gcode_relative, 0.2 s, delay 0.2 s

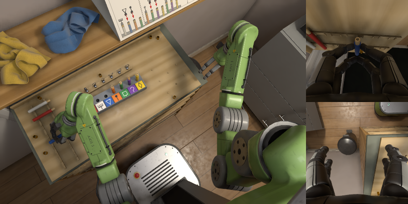R 389 -471 75, 0 0 -100, 0 100 0, 126, tips 18 -74 147, 18 74 147, -18 74 147, -18 -74 147. L 495 270 73, 4 59 -81, -100 0 -5, 9, tips 19 13 146, 18 -12 146, -18 -6 146, -18 5 146. Base. Camera 251 58 894, 18 -21 -96, -56 -83 8

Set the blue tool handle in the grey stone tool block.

T2 G91 G1 X5.4 Y-27.7 Z6.3 A-11.7 B-2.9 C0.6 S0.0
